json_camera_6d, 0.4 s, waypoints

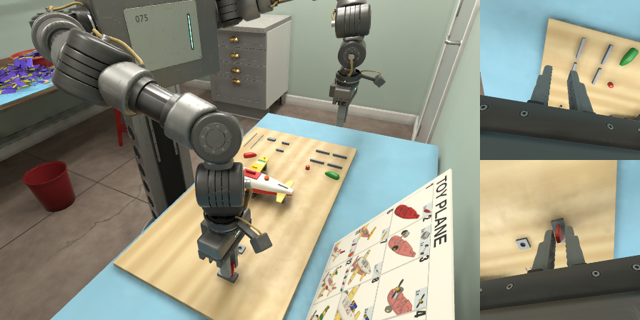R -21 211 600, 4 83 56, -49 51 -71, 16. L 316 -123 940, 5 82 56, -49 51 -71, 24. Camera 1364, -4 -82 -56
{"right": {"position": [-0.021, 0.211, 0.600], "rotation": [0.868, 0.247, -0.431, -0.495, 0.508, -0.705], "gripper": 0.016}, "left": {"position": [0.316, -0.123, 0.940], "rotation": [0.872, 0.241, -0.426, -0.487, 0.511, -0.708], "gripper": 0.024}}

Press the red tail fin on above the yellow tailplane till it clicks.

{"right": {"position": [-0.021, 0.213, 0.603], "rotation": [0.868, 0.249, -0.429, -0.494, 0.508, -0.706], "gripper": 0.026}, "left": {"position": [0.316, -0.122, 0.942], "rotation": [0.872, 0.242, -0.425, -0.487, 0.512, -0.707], "gripper": 0.024}}
